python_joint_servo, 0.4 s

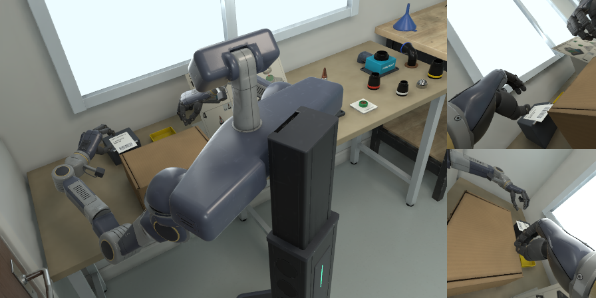R joints 71 66 -62 115 85 -70 -8, 462 -192 1030, 23 21 -95, 70 65 31, 0, tips 15 43 124, 24 51 125, 6 52 125, -10 41 61, -21 40 55. L joints 14 52 -24 52 106 -63 -79, 661 15 1001, 30 -76 -58, -21 54 -82, 31, tips 15 -23 125, 24 -70 125, 6 -70 125, -10 -40 66, -22 -39 60. Torso joints 531. Base. Camera -434 565 1807, 55 -56 -62, -77 -63 -11
right.servo_j([1.244, 1.148, -1.078, 2.010, 1.479, -1.219, -0.140])
right.gripper.move(0.000)
right.move_thumb(0.015, 0.043, 0.124)
right.move_index(0.024, 0.051, 0.125)
right.move_middle(0.006, 0.052, 0.125)
right.move_ring(-0.010, 0.041, 0.061)
right.move_little(-0.021, 0.040, 0.055)
left.servo_j([0.245, 0.912, -0.426, 0.906, 1.851, -1.107, -1.375])
left.gripper.move(0.031)
left.move_thumb(0.015, -0.023, 0.125)
left.move_index(0.024, -0.070, 0.125)
left.move_middle(0.006, -0.070, 0.125)
left.move_ring(-0.010, -0.040, 0.066)
left.move_little(-0.022, -0.039, 0.060)
torso.move(0.531)
base.move(0.000, 0.000, 0.000)

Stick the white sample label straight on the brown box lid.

right.move_thumb(0.016, 0.047, 0.123)
right.move_index(0.022, 0.049, 0.124)
right.move_middle(0.006, 0.051, 0.124)
right.move_ring(-0.010, 0.041, 0.060)
left.servo_j([0.207, 0.884, -0.395, 0.809, 1.874, -1.125, -1.500])
left.gripper.move(0.032)
left.move_thumb(0.015, -0.024, 0.125)
left.move_index(0.024, -0.069, 0.126)
left.move_little(-0.021, -0.039, 0.059)
